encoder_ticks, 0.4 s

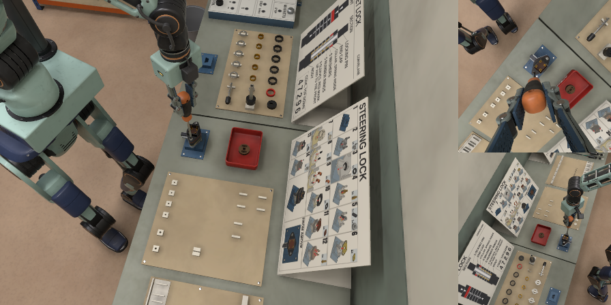R joints -5 13 22 117 -6 52 45, 392 172 1046, 0 0 -100, 25 97 0, 31. Torso joints 398. Base. Camera 762 -244 1768, -24 42 -87, 87 50 0
1988,2193,2303,3377,1979,2635,2565,31,398,0,0,2048

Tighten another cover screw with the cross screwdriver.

1905,2191,2207,3378,2007,2627,3156,22,398,0,0,2048
